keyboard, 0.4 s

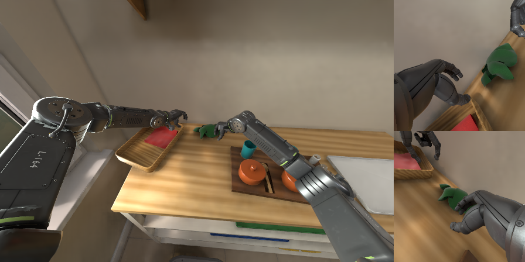R 108 479 490, -25 97 -2, -17 -2 99, 26, tips 12 20 104, 20 58 105, 5 58 105, -8 34 55, -18 33 50. L -81 458 581, 28 90 32, -50 42 -76, 42, tips 12 -12 104, 20 -67 105, 5 -67 105, -8 -33 55, -18 -33 50. Base. Head 4 42. Camera 1418, 0 67 74, 100 0 0

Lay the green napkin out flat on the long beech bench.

L> d41 f37 w9 i4 e3 l1
